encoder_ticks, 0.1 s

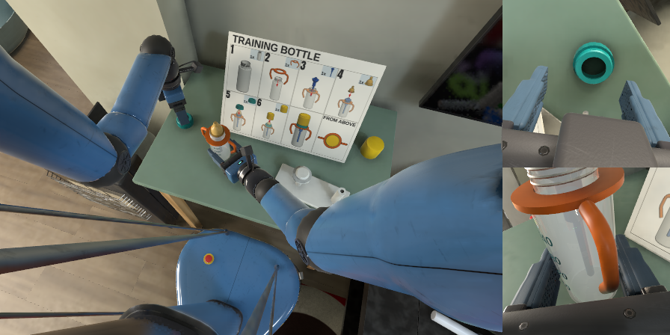R joints -42 2 40 151 -39 19, 366 137 44, 49 85 -21, 87 -50 0, 57. L joints 12 0 88 0 -88 120, 432 296 79, 0 0 -100, 75 66 0, 79. Torso joints 845. Base. Camera 11 -91 764, 40 15 -90, 33 -94 0
1569,2069,2507,3768,1603,2268,57,2183,2054,3049,2044,1042,3409,79,845,0,0,2048

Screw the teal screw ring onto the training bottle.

1569,2070,2507,3768,1604,2268,47,2185,2063,3010,2042,1075,3505,79,845,0,0,2048
